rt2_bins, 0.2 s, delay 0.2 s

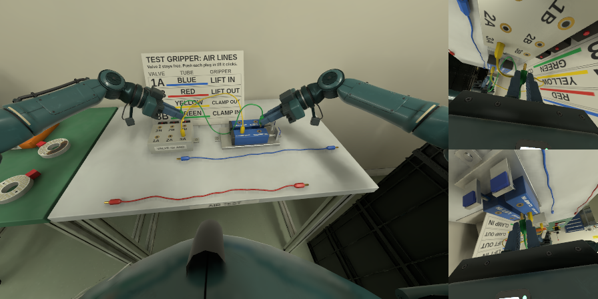R 575 -180 104, 19 74 -64, -97 24 -1, 13. L 627 117 106, 23 -74 -63, 95 30 0, 13. Base. Head -4 45. Camera 110 -6 436, 70 -5 -71, -8 -100 0

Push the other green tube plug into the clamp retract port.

0 128 128 126 128 128 128 255 128 128 126 128 128 128 254 128 128 128 128 128
